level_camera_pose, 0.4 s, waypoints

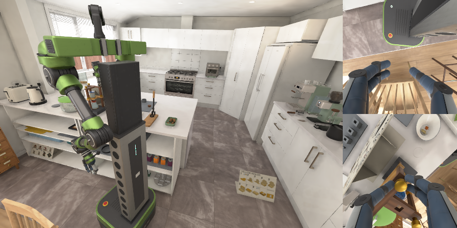R -813 446 1634, 0 100 0, 51 0 -86, 22, tips 0 -20 146, 12 19 147, -12 20 147. L -526 834 737, 0 100 0, 86 0 -51, 40, tips 0 29 145, 12 -28 146, -12 -28 146. Base. Camera 1675, 2 44 90, 100 -4 0
R297611658500600500551500414022t500500500i500500500m500500500 L368709434500600500586500449040t500500500i500500500m500500500 B500500500

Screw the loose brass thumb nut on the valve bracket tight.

R297612658500600500542500409001t500528485i500479491m500478490 L368709434500600500586500448039
